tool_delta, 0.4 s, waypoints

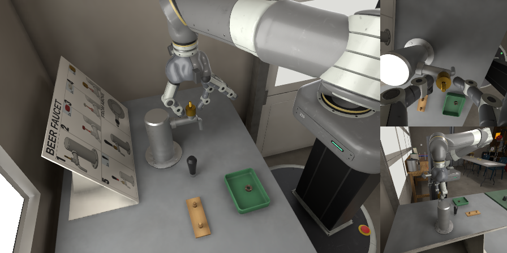R -28 501 588, 0 100 -1, 91 0 42, 38, tips 0 -32 176, 30 124 157, 0 29 178, -30 124 158. Camera 678, -4 70 71, 100 6 0

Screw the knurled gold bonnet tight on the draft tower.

R500500500500501403501t500500500i500500500m500501500r500500500
